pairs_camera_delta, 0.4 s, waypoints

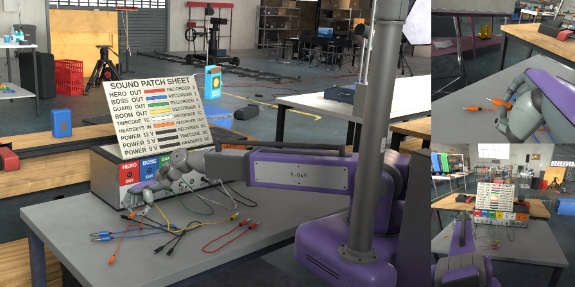R -253 226 1458, -21 96 -21, -93 -14 33, 0, tips 18 36 104, 19 57 104, 7 33 70, -8 29 64, -17 31 57. Base. Camera 751, 4 -96 -28

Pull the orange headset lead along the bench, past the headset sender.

position x=+11 y=-46 z=+27 rotation rx=-0.7 ry=+11.4 rz=+3.2 thumb thumb_x=+1 thumb_y=+7 thumb_z=-5 index index_x=+2 index_y=-9 index_z=-5 middle middle_x=+0 middle_y=+0 middle_z=+0 ring ring_x=-1 ring_y=+0 ring_z=-1 little little_x=+1 little_y=+0 little_z=+1 | base forward=+0 left=+0 turn_left=+0.0
